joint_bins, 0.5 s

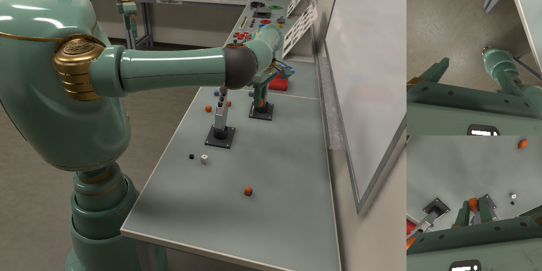R joints 98 28 -99 75 -117 99 79, 564 -176 212, 1 0 -100, -89 -46 -1, 21. L joints -33 80 58 128 151 -142 87, 293 437 304, 0 0 -100, 0 -100 0, 110. Torso joints 367. Base. Camera 45 -850 711, 33 72 -61, 91 -42 0

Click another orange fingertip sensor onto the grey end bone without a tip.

135 119 138 138 122 147 212 1 128 128 128 128 128 128 128 255 128 128 128 128
